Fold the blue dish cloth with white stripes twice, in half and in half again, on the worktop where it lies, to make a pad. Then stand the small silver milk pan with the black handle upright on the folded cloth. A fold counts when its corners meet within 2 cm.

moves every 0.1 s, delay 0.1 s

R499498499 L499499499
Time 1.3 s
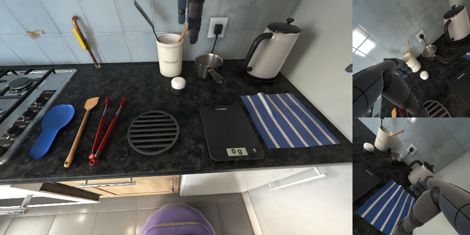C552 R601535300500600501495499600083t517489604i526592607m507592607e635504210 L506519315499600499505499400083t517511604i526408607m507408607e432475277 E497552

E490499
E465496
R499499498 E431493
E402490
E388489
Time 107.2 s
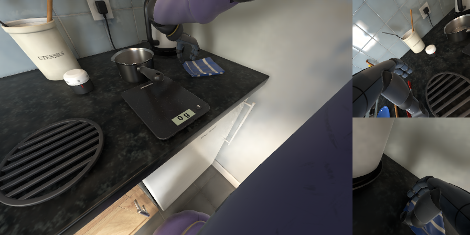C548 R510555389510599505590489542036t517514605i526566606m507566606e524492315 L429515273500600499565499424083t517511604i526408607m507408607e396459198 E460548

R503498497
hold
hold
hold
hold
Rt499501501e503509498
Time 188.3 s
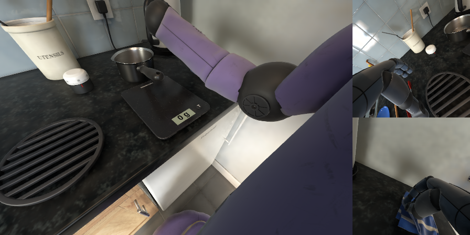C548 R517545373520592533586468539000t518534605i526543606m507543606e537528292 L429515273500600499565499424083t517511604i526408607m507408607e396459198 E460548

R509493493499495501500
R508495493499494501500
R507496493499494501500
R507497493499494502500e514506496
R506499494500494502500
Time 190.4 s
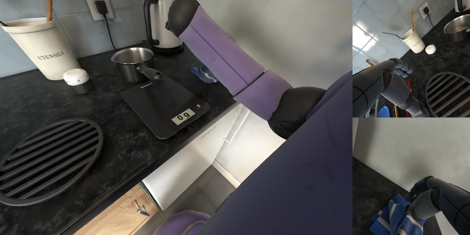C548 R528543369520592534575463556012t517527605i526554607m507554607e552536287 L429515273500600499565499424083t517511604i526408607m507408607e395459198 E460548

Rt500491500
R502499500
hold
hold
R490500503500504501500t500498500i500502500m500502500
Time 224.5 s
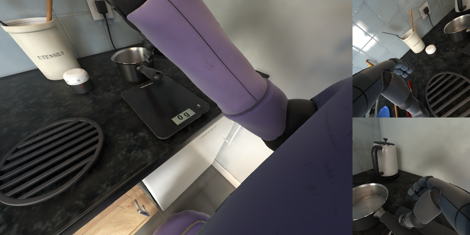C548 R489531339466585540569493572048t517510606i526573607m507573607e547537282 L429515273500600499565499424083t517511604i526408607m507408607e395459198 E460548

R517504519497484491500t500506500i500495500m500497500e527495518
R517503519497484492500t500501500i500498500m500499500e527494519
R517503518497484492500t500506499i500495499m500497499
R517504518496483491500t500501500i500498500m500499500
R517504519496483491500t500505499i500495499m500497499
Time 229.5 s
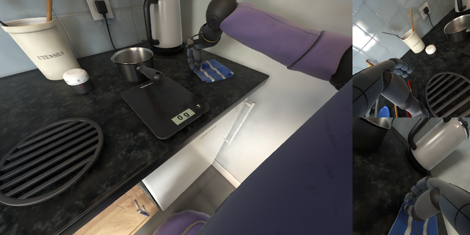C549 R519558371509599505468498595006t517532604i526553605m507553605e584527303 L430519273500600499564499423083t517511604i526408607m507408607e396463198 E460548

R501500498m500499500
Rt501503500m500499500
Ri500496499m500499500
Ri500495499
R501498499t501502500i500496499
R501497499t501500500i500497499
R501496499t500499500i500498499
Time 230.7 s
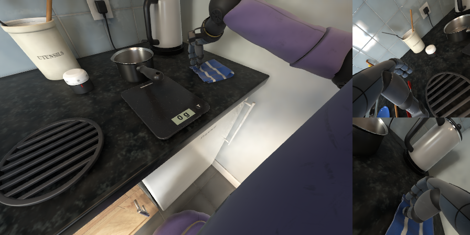C548 R518550371507600505469497595019t517523606i526558607m507558607e584522304 L429515273500600499565499424083t517511604i526408607m507408607e395459198 E460548

R492481498500508507500
R495489499500504504500
hold
hold
hold
Re495503498
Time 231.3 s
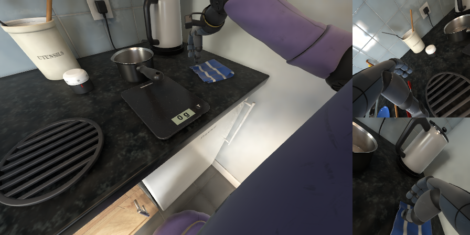C548 R516544371499600505478495598027t516519606i526562607m507562607e582523304 L429515273500600499565499424083t517511604i526408607m507408607e395459198 E460548

Re487510492
Re480516487
Re477516486
Re475515486
R500498499e474513486
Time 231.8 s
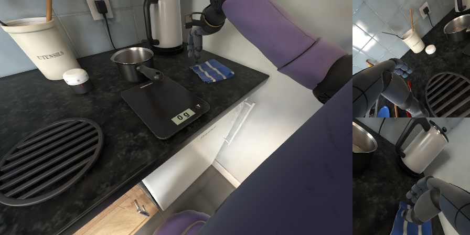C548 R516544371498600505478495597027t516519606i526562607m507562607e575529299 L429515273500600499565499424083t517511604i526408607m507408607e395459198 E460548

Re473511486
Re477507489
hold
hold
hold
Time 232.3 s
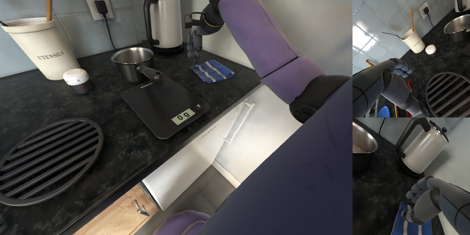C548 R516545371498600505478495597027t516519606i526562607m507562607e565534293 L429515273500600499565499424083t517511604i526408607m507408607e395459198 E460548

R501499499
hold
R501501500499502500500t500504499i500498499m500499499
R503508505496505499500t501508499i500496499m500497499
R504514507495507499500t500502500i500499500m500499500
R503514504t500504500i500498500m500499500
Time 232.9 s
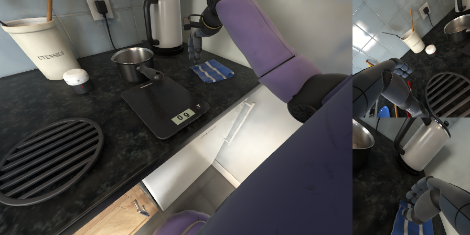C549 R518550371499600502482498598023t517522605i526560606m507560606e565537292 L430519273500600499564499423083t517511604i526408607m507408607e396463198 E460548

R501512500i500496500m500496500
R500510498t499500500i500498500m500498500
R500506499t500503500i500497500
Rt500501500m500498500
Rt500502500m500499500
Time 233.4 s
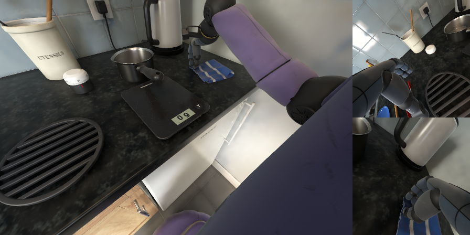C549 R518557372500600500486500599016t517525606i526557606m507557606e564538291 L430519273500600499564499423083t517511604i526408607m507408607e396463198 E460548

Rt500499500i500498500m500498500
Rt500503500m500499500
R501499499498500498500t500499500
R500501500494501496500
R499501501493501496500t500501500
R499501499496500497500t501506499i500497499m500498500
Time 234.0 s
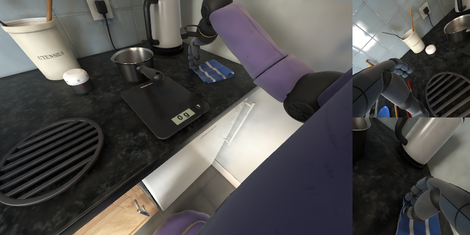C549 R518558372503600494487506599014t517526606i526555606m507555606e563537293 L430519273500600499564499423083t517511604i526408607m507408607e396463198 E460548

R500499497t501512497i500493498m500496499
R501498497500500500500t501515495i500490496m500495498
R501497497m500496499
R500497497
R500497498m500499500
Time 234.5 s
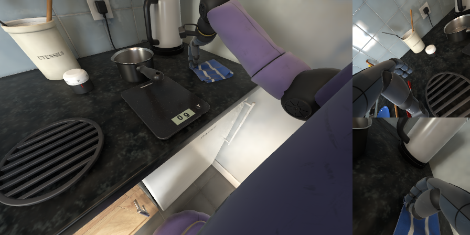C548 R517554373505600492486509599000t517538602i526549604m507549604e561532295 L429515273500600499565499424083t517511604i526408607m507408607e395459198 E460548

Ri500495498
hold
Rt501506498i500494498m500499500
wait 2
R500497499i500494498m500498500
R501494498
R502491498t501507498
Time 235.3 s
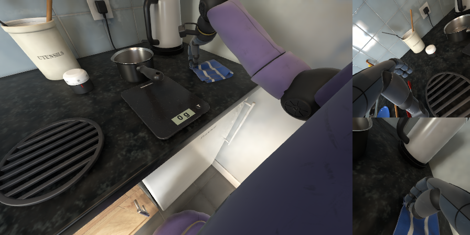C548 R517553373505600492486509599000t517538603i526549605m507549605e561532295 L429515273500600499565499424083t517511604i526408607m507408607e395459198 E460548

R504488497i500494497
R506486496i500493497m500498499
R507485496t501508497
R507487496m500497499
R504492498
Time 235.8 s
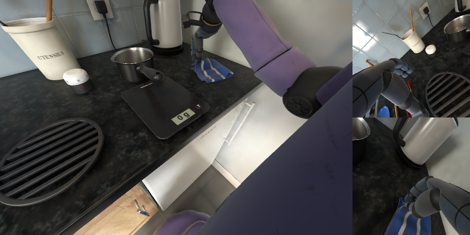C548 R519547371505600492486509599000t517538603i526548605m507548605e562532296 L429515273500600499565499424083t517511604i526408607m507408607e395459198 E460548

hold
hold
hold
R497504500
R494509502
R493512502
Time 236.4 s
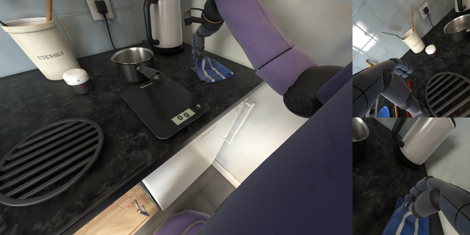C548 R519547371505600492486509599000t517538603i526548605m507548605e562531296 L429515273500600499565499424083t517511604i526408607m507408607e395459198 E460548

R494511502
R496509501
R498506500
Rt501504498i500495498m500499499
R501499500t500494501i500502500m500504501
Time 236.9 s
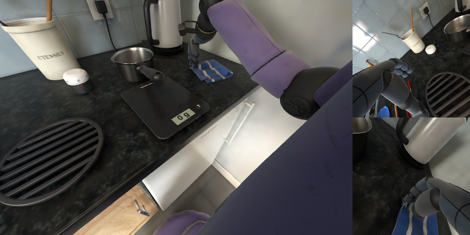C548 R516552373505600492486509599000t517538603i526548605m507548605e560532296 L429515273500600499565499424083t517511604i526408607m507408607e395459198 E460548

R501496500t500488502i500506501m500506501
R501493500t500486502i500508501m500508501
R501489499t500489501i500508501m500508501
R500485500t500493501
R498484500t500495500i500504500m500504500
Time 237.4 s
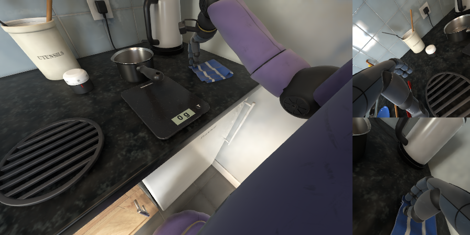C548 R517551373505600492486509599012t517527605i526555606m507555606e560531296 L429515273500600499565499424083t517511604i526408607m507408607e395459198 E460548

R497485499
R498491499
hold
hold
hold
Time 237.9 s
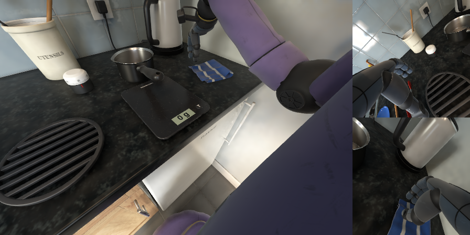C548 R516545373505600492486509599024t517520605i526560606m507560606e559530298 L429515273500600499565499424083t517511604i526408607m507408607e395459198 E460548

R499505504502499501500t500499500i500502500m500502500
R498511508505499502500
R499513507
R500510505
R500509502
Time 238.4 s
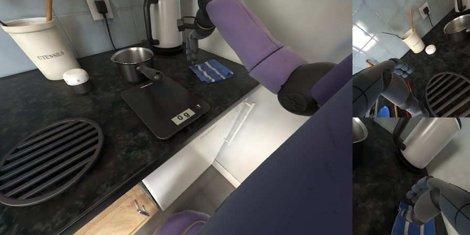C548 R515550376503600496485504599026t517520605i526561606m507561606e559531297 L429515273500600499565499424083t517511604i526408607m507408607e395459198 E460548

R500507501
R500506499
R500503499
R500502499
R501501499
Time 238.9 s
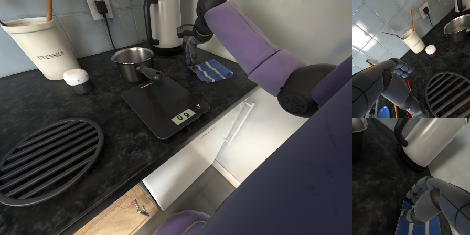C548 R514554377503600496485504599026t517520605i526562606m507562606e559531297 L429515273500600499565499424083t517511604i526408607m507408607e395459198 E460548

hold
R501499499
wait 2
R500499499498500499500t500502500i500499500m500499500
R500500498495501498500t500506499i500496499m500498500
R501499497495501499500t500501500i500499500m500499500
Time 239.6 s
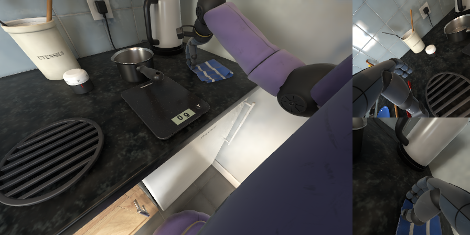C548 R515555377504600494485507599025t517520605i526561606m507561606e559531297 L429515273500600499565499424083t517511604i526408607m507408607e395459198 E460548

R501498496t500505499i500496499m500498500
R501498496502500500500t501510498i500493498m500496499
R501498495506500501500t501513497i500490497m500495499
R500496495508499501500t501511497m500496499
R501495495508499501500t500507498i500493498m500498500
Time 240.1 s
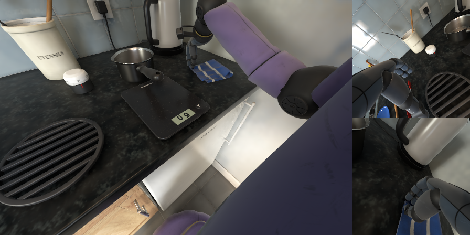C548 R515555375504600496486504599006t518532603i526554605m507554605e559531296 L429515273500600499565499424083t517511604i526408607m507408607e395459198 E460548

R500495496506500501500t500505499i500494498m500499500
R500495497i500494499m500499501
Rt500503500m500499501
Rt500503500i500495499m500499501
Rt500504499i500495498m500499500
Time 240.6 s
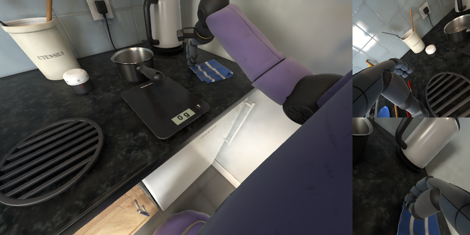C548 R515553375503600503486498599000t518538602i526549604m507549604e561533293 L429515273500600499565499424083t517511604i526408607m507408607e395459198 E460548

Rt499495503i500499502m500499502
hold
Rt499496503i500499502m500499502
Rt500500502i500497501m500497501
Rt500503501i500496500m500496500
R500497499t500504500i500495500m500495500
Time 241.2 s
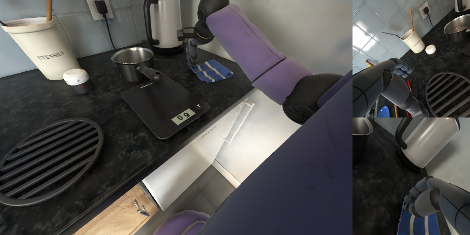C548 R515553375503600503486498599000t517534606i526547607m507547607e561533293 L429515273500600499565499424083t517511604i526408607m507408607e395459198 E460548

R500494499t500505500i500495500m500495500
R500491500499500500500t500498500i500508500m500508500
R501490502496500500500t500492499i500510499
R501491504494500499500t500494499i500506499m500506499
R501494504494500499500t500487499i500510499m500510499
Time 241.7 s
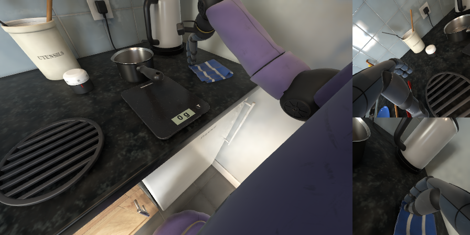C548 R515550375504600499486502599004t517532606i526551607m507551607e560532295 L429515273500600499565499424083t517511604i526408607m507408607e395459198 E460548

R500496503496500500500i500508500m500508500
R500497502498500500500
R500498500
hold
Rt500499500
hold
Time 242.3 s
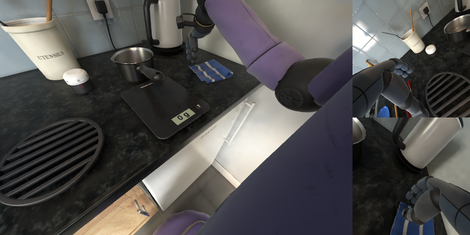C548 R515549377504600494486507599023t517521605i526560607m507560607e558529299 L429515273500600499565499424083t517511604i526408607m507408607e395459198 E460548

hold
hold
R500499499
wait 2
R500505500496500499500
R500511502493500499500
R500511502495500499500
R500508501
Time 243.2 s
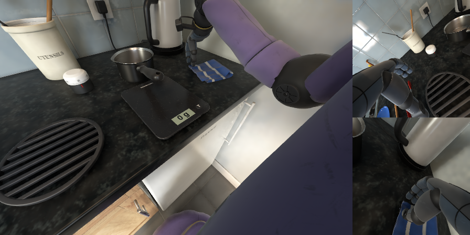C548 R514552377505599488486512598023t517521605i526560607m507560607e557528300 L429515273500600499565499424083t517511604i526408607m507408607e395459198 E460548

R501505500
R501503499
R501502499
hold
hold
R501501497504500501500i500501500
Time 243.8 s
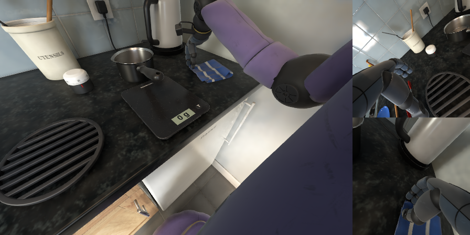C549 R516558377506599487486513598023t517521605i526559606m507559606e558532299 L430519273500600499564499423083t517511604i526408607m507408607e396463198 E460548

R501500496507500501500t500501500i500501500
R501500496t501506499i500496499m500498500
R501500496t501512498i500492498m500496499
Rt501514497i500490497m500494499
R501499497499500500500t501512497i500491497m500496499
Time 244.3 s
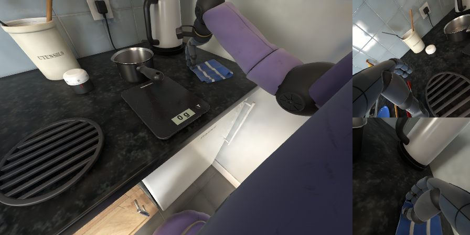C549 R516559376505600493486507599016t517525605i526557606m507557606e559534296 L430519273500600499564499423083t517511604i526408607m507408607e396463198 E460548

R501499496t501509498i500492498m500497500
R501498496i500493498m500498500
R501498496t500505498m500498500
R501499496t500505498i500493498m500498500
R501499496t500505498m500498500
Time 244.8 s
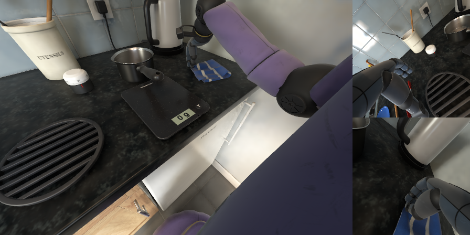C548 R515555375505600493486508599000t518536603i526550605m507550605e559531297 L429515273500600499565499424083t517511604i526408607m507408607e395459198 E460548

hold
R500498498t501506498i500494498m500498500
Rt501507498i500493498
hold
Rm500498499
R501499499t501508497i500493497m500497499
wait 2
Ri500493497
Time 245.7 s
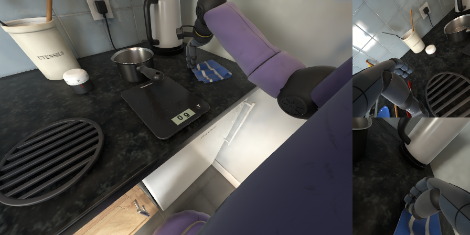C548 R515555375505600493486508599000t517536603i526548605m507548605e559531296 L429515273500600499565499424083t517511604i526408607m507408607e395459198 E460548

R501497499
R501494498
R502490498
R504487497
R506484496i500493497
R508483495
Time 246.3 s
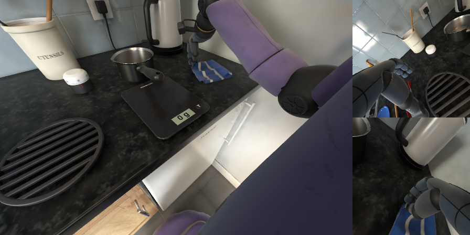C548 R516551374505600493486508599000t517536603i526548605m507548605e559531296 L429515273500600499565499424083t517511604i526408607m507408607e395459198 E460548

R507486496499500500500
hold
R501497499
hold
hold
R497505500501500500500
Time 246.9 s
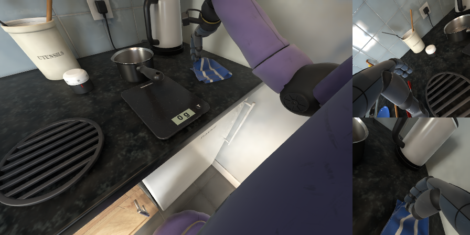C548 R518547373505600492486509599000t517536603i526548605m507548605e561531297 L429515273500600499565499424083t517511604i526408607m507408607e395459198 E460548

R493511502
R493514502
R495511502501500500500
R497508501
R498505500
